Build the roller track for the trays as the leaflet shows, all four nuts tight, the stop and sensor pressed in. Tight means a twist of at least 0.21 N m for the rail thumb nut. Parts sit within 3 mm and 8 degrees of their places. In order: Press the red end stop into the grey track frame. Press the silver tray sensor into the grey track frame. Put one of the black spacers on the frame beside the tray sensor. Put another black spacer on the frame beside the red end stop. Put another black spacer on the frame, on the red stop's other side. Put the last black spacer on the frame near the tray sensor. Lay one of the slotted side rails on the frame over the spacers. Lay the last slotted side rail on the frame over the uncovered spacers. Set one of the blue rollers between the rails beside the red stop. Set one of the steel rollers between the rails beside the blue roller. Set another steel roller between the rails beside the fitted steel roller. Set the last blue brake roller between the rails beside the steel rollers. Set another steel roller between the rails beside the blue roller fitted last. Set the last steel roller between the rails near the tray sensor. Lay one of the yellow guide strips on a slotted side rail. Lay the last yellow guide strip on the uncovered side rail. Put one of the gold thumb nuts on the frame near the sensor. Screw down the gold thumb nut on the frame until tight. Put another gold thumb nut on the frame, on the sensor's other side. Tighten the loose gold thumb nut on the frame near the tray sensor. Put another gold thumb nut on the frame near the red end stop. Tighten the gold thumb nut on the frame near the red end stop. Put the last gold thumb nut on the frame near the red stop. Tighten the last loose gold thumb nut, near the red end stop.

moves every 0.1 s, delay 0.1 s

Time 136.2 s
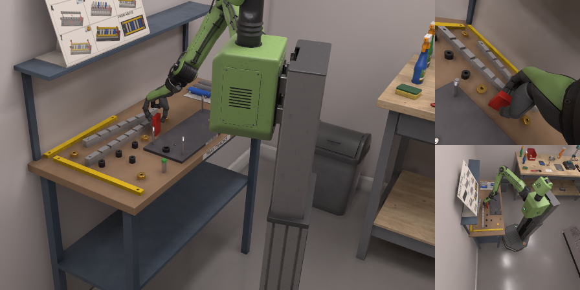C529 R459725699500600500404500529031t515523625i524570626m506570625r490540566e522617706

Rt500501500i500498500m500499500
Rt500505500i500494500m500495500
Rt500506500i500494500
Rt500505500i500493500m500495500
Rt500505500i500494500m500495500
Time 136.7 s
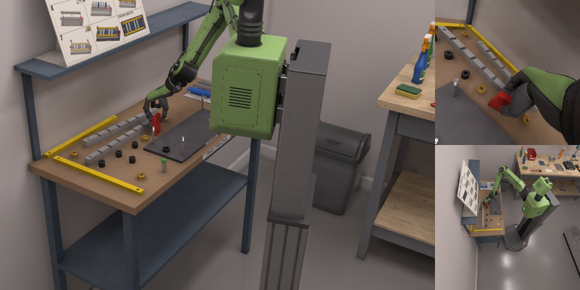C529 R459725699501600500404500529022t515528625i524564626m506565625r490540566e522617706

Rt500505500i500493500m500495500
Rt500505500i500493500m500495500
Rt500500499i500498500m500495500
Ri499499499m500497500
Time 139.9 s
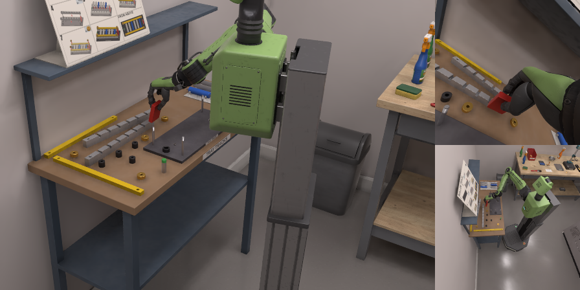C529 R459712699479597514417475550010t515533624i525557626m506559625r490543556e546631707

hold
hold
B500500501
B500500507
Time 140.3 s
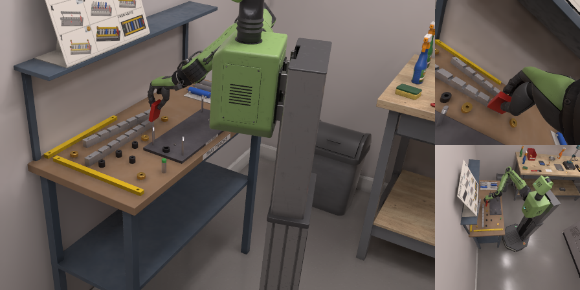C529 R459712699479597514417475550010t515533624i525557626m506559625r490543556e546630707

B500500519
B500500533
B500500545
B500500556
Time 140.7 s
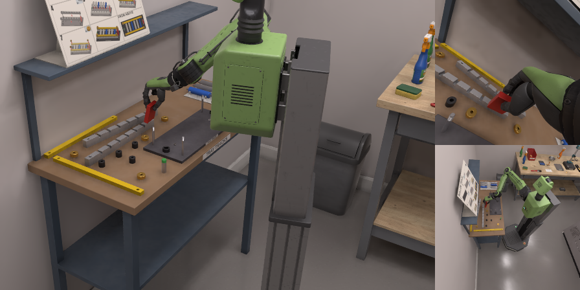C529 R451712693478597512414475544010t515533624i525557626m506559625r490543556e535631707

R499499498 B500500564
B500500571
R500500499500500500500 B500500575
B500500577
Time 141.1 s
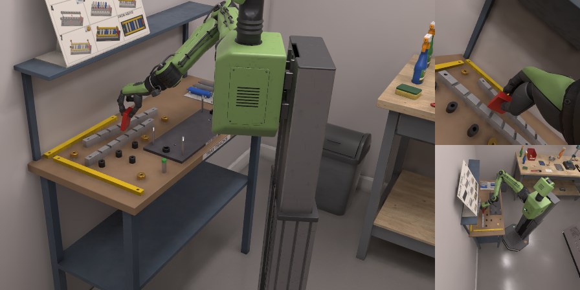C529 R430712673476597508407475526010t515533624i525557626m506559625r490543556e508630703

B500500576
R500499499 B500500573
B500500567
Rt506528488i495483493m499486493 B500500559
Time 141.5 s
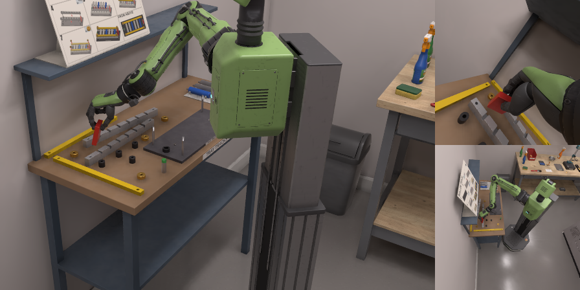C529 R412712646475597502403475505010t515533624i525557626m506559625r490543556e482630692

B500500549
B500500537
R500500501 B500500524
B500500512
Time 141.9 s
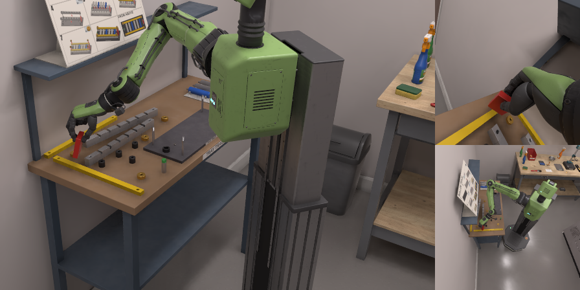C529 R404712628475597499404475492010t517533624i522559626m505557625r490543556e469630685

R501500501t503528488i498481492m500489494 B496500502
B487500496
B476500493
R503498501 B466500492
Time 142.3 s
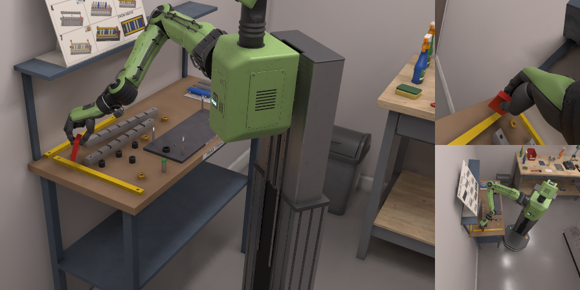C529 R406712628475597499404475491010t517533624i523558626m505557625r490543556e474631687

Rt502528489 B457500490
B448501487
B442501485
B437501486
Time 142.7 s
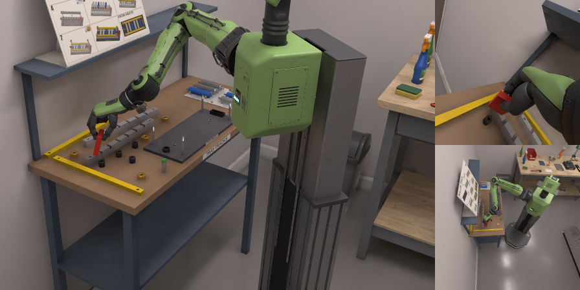C529 R426712640475597500403475494010t516533625i523558626m505557625r490543556e498631697

B433501486
Rt502529488i497482493 B431501485
B432501485
B434501485
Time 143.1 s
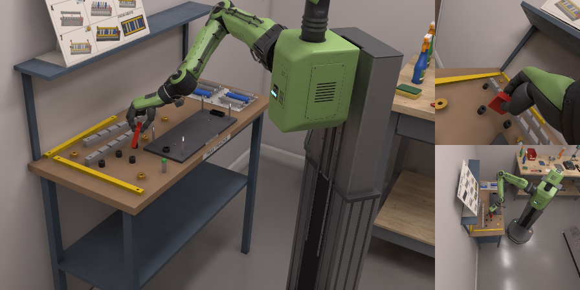C529 R456712656475597501403475499010t516533625i524558626m505558625r490543556e530631710

B437501486
B443501487
B450501489
B458500491
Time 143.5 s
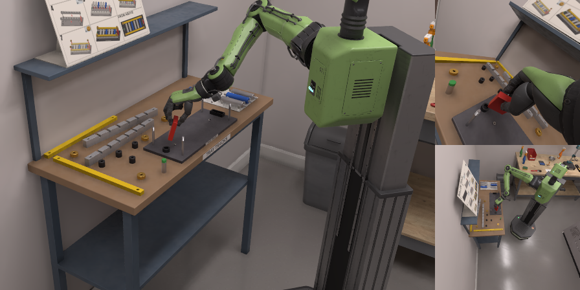C529 R484712670475597502403475503010t515533624i524557626m506558625r490543556e559631720

B467500494
B478500495
B489500497
hold
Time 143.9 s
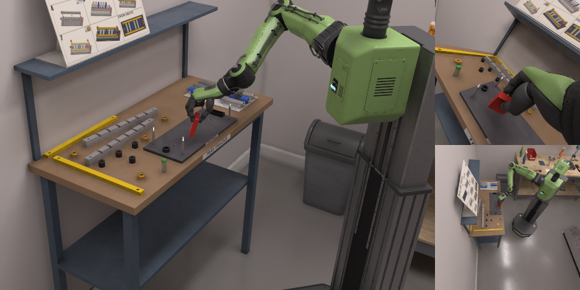C529 R498711675475597502403475504010t515533624i524557626m506558625r490543556e571631723

hold
hold
hold
hold
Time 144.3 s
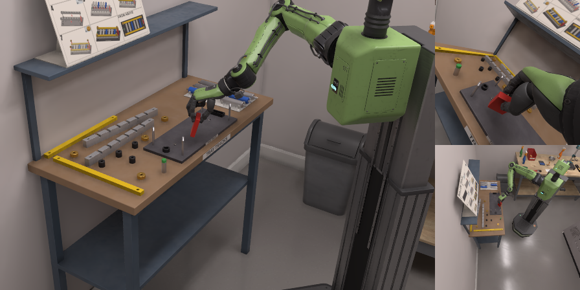C529 R497712675475597502403475504010t515533624i524557626m506558625r490543556e570631723

hold
hold
R498501500500499500500
R492503503500495499500
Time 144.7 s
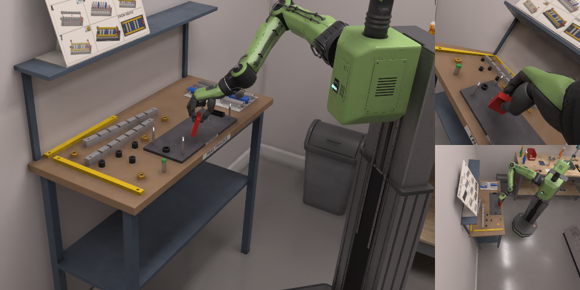C529 R497712675475597502403475504010t515533624i524557626m506558625r490543556e570631723

R484507508500490499500
R476510515499486498500
R473509522498483498500
R477507527498482498500
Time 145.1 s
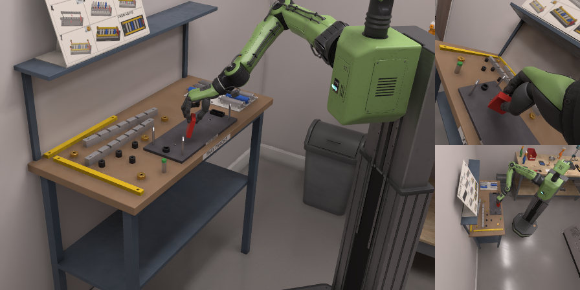C529 R490715680477597497403477489010t515533624i524557626m506558625r490543556e569629723

R484505531498482497500
R491502532499482496500
R497500533499482495500
R505499534498483495500
